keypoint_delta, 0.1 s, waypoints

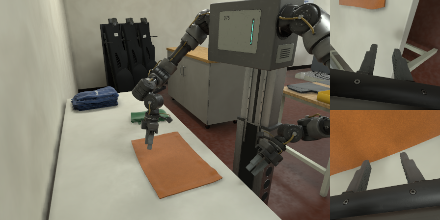R -92 553 971, -16 97 -16, 25 -11 -96, 56. L 340 575 784, -69 69 -19, 67 72 18, 30. Base. Camera 1446, -1 36 93, 100 2 0

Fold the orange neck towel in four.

R476493456492495519509511523 L500500501499500500500500500 B500500500
